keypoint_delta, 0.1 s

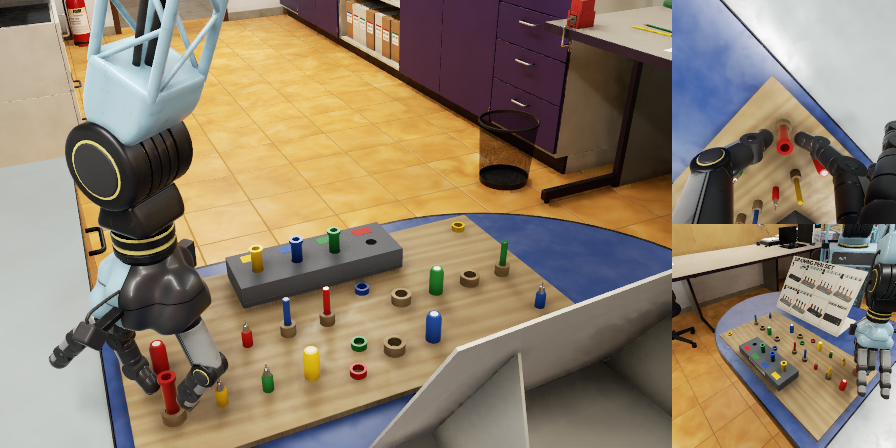R -202 505 548, -4 100 2, -90 -5 43, 27, tips 0 -26 175, 30 125 157, 0 24 178, -30 124 158. Camera 566, -2 49 87, 100 3 0

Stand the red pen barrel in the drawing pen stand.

R500500500495500502505501498t500503500i500499500m500497500r500501500
